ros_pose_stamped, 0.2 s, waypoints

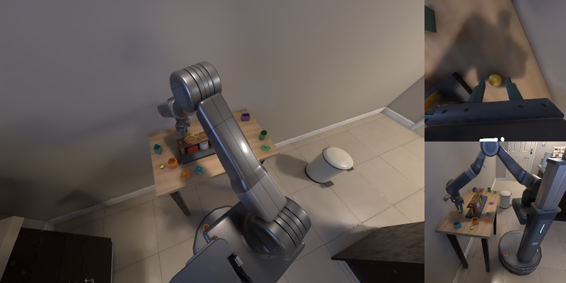R 70 630 854, 0 0 -100, 66 75 0, 44. Base. Head 54 52. Camera -128 64 1519, 36 49 -79, 81 -58 0
pose: {position: {x: 0.0700, y: 0.6296, z: 0.8542}, orientation: {x: 0.351, y: 0.936, z: -0.001, w: 0.002}}
gripper: {position: 0.0444}
base: {forward: 0.0000, left: 0.0000, turn_left: 0.000}
head: {pan: 0.950, tilt: 0.915}

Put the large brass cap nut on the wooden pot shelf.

pose: {position: {x: 0.0696, y: 0.6291, z: 0.8435}, orientation: {x: 0.345, y: 0.939, z: 0.000, w: 0.001}}
base: {forward: 0.0002, left: -0.0001, turn_left: -0.001}
